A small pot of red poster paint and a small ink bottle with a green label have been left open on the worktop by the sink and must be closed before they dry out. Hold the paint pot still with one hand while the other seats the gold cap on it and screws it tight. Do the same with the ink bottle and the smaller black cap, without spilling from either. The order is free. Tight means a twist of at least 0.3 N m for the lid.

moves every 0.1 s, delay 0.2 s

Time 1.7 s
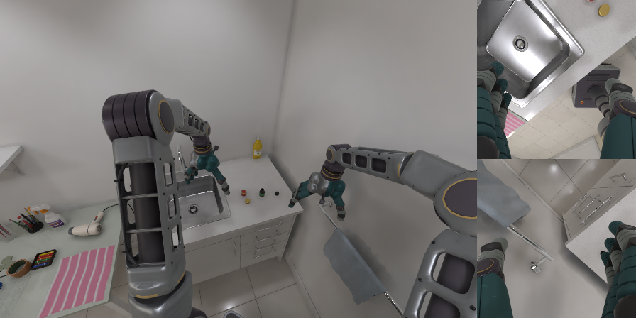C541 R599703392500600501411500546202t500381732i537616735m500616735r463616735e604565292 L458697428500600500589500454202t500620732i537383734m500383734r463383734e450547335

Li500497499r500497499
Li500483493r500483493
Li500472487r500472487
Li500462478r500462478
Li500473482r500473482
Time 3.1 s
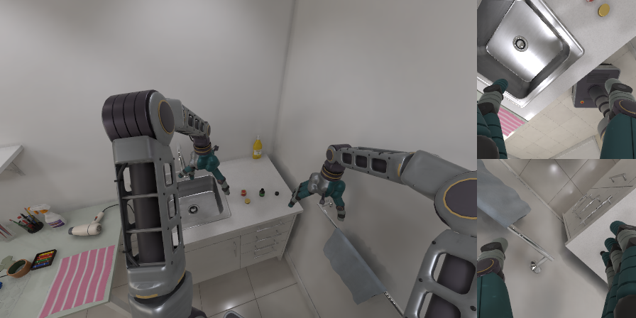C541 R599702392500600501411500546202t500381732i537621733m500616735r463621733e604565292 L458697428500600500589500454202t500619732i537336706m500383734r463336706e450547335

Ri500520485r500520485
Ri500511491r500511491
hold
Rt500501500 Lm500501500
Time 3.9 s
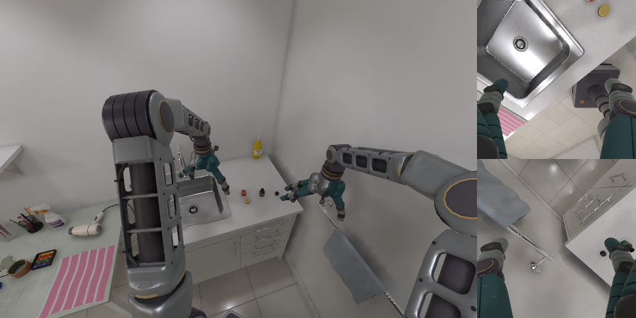C541 R599703392500600501412499547202t500382732i537664707m500615735r463664707e604565292 L458698428500600500589500454202t500618732i537336706m500385735r463336706e450547335

R482503501505513508500t500507500m500489500 L535520508501494501500t500493500m500511500
R477504502506515510500t500506500m500489500 L541525511501493501500t500494500m500511500
R474506503507516511500t500506500m500488500 L544528512501493501500t500494500m500511500
R473506503507517512500t500507500m500489500 L543528512501493500500t500493499m500511500
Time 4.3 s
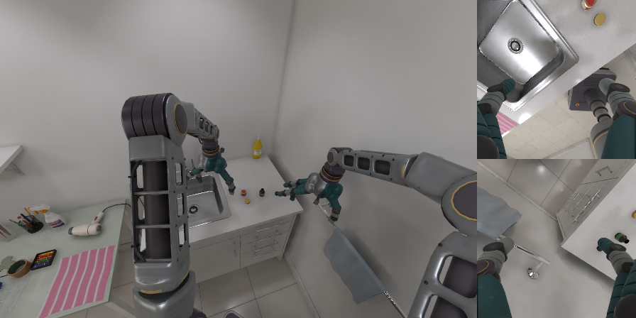C540 R592704393492599507420490559176t500395732i537664707m500599735r463664707e606564290 L469704431499600500592501460176t500605733i537336706m500401735r463336706e458551340

R473504502507517512500t500508500m500489500 L542528512502493500500t500492499m500511500
R474504501507517512500t500508500m500488500 L542529512503494500500t500492499m500511500
R473505501507517512500t500508500m500488500 L543528512503494500500t500492500m500512500
R474506502507517512500t500508499m500488500 L543527512502493500500t500491500m500512500
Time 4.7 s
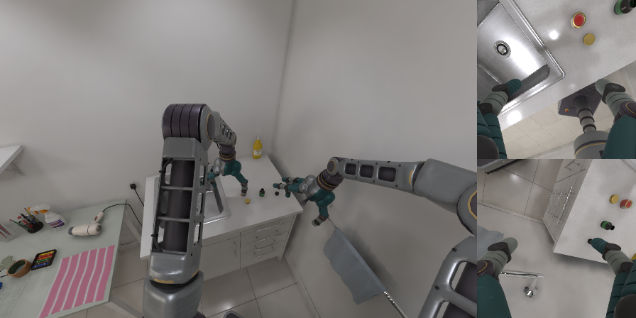C541 R580707396480596520441472576155t500403732i537664707m500586735r463664707e607562285 L487718437497600499596502471154t500597732i537336706m500414735r463336706e472561350

R473505502507517512500t500509499m500488500 L540527512502493500500t500491500m500512500
R472505502508517512500t500509500m500488500 L534528511503494500500t500490500m500512500
R472505502508516511500t500510500m500488500 L527527508503496500500t500490500m500512500
R471505501507516511500t500510500m500488500 L517524505502498499500t500490500m500512500
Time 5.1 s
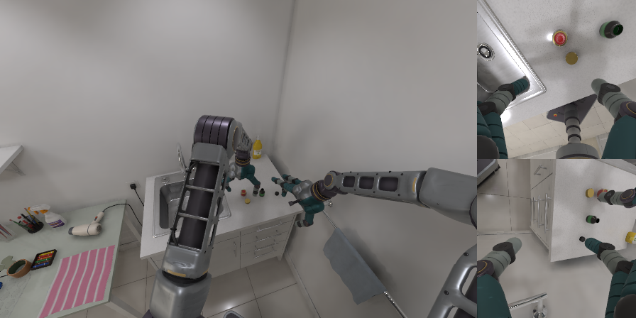C541 R567710398472589536470457585131t500412732i537664707m500572735r463664707e609560283 L505731443496600499598504482131t500588732i537336706m500428735r463336706e487574358

R471505502507517512500t500511500m500488500 L508518502502499499500t500490500m500512500
R471506502507517512500t500510500m500488500 L502511500t500490500m500512500
R472506502507516511500t500510500m500495500 L500504499t500490500m500512500
R472507502507516511500t500511500m500495500 Lt500489500m500512500
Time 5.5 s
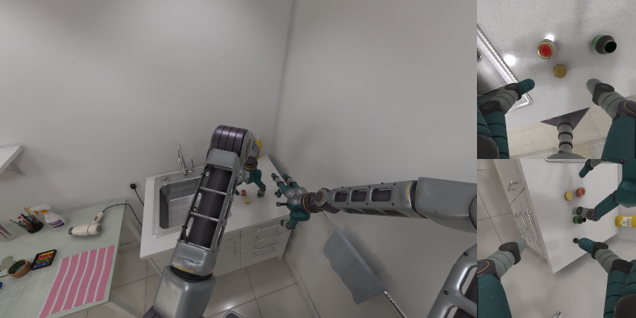C541 R555712400471580553501445584106t500423732i537664707m500557735r463664707e609561284 L514742446495600499599505487106t500577732i537336706m500442735r463336706e494584362

R471507502507517511500t500512500 Lt500488500m500505500
R472507501507517511500t500512500 Lt500488500m500505500
R471506501507517511500t500512500 Lt500488500m500503500
R471506502507516511500t500501500m500498500 Lt500488500
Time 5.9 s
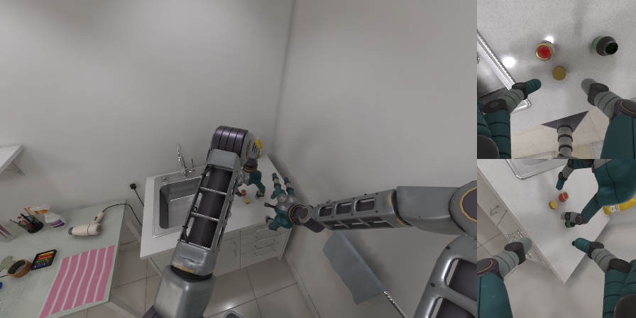C541 R543715403475569568533440573087t500435732i537664706m500550735r463664707e609567291 L514744446496600501599504487081t500565732i537336706m500456735r463336706e494584363

R471506503507516511500t500506499i500495504m500488498r500495504 Lt500488500
R470506505508517511500t500503500i500501500m500500499r500501500 Lt500499500m500501500
R469506505508517511500t500505499i500500501m500496499r500500501 Lt500494498i500504504m500511497r500504504
R469507504508517510500t500504500i500503498m500506501r500503498 Lt500497500i500500501m500501500r500500501
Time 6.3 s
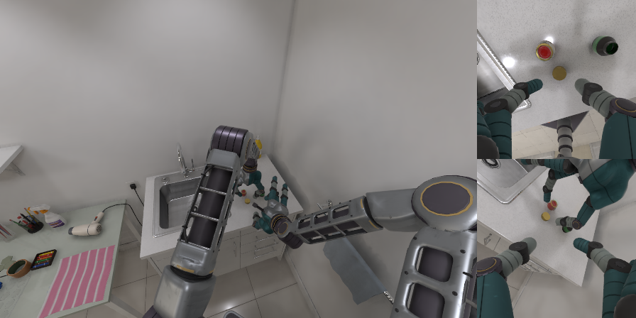C541 R531718405484559579560442555075t500443732i537663707m500547734r463663707e606579303 L514744446496600501599504487065t500552732i537336706m500458735r463336706e494584362

R469507503508517510500 Lt500495500i500499500m500498500r500499500
R469506503508517510500 Lt500496501
R468505504508517510500 Lt500498500m500502500
R468505504508518510500 Lt500492498i500505504m500515496r500505504
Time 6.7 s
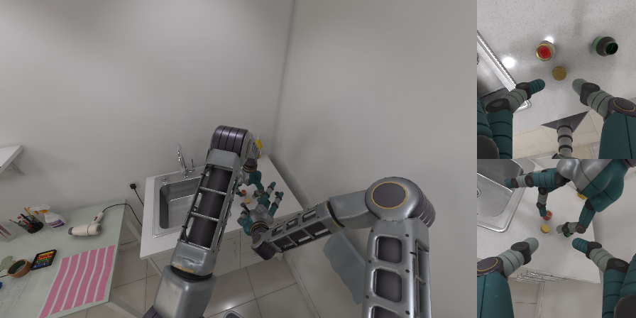C541 R519721407498549587581449530070t500448732i537664707m500547734r463664707e595597319 L514744446496600501599504487057t500547732i537336707m500462734r463336707e494584362

R468506504507518510500 Lt500498500i500499499m500499500r500499499
R469505504508517510500e458548520 Li500497497m500495501r500497497
R470504504508517510500 Lt500502501i500494494r500494494
R470505504508517510500 Li500495495r500495495
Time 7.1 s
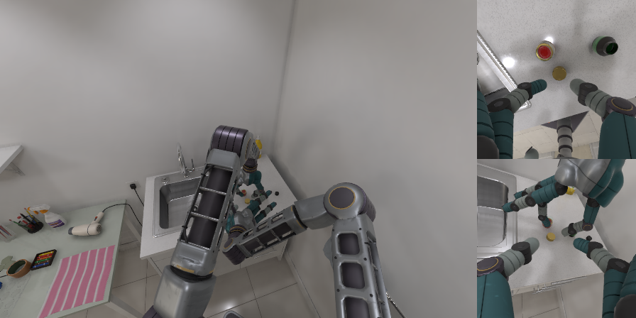C541 R506724410515541590593462502071t500449732i537664707m500548735r463664707e578616331 L514744446496600501599504487045t500542731i537342712m500468732r463342712e495584362

R473507507508515509500 Li500495495r500495495
R478510509506513508500
R486510511505509506500
R494510512504504504500
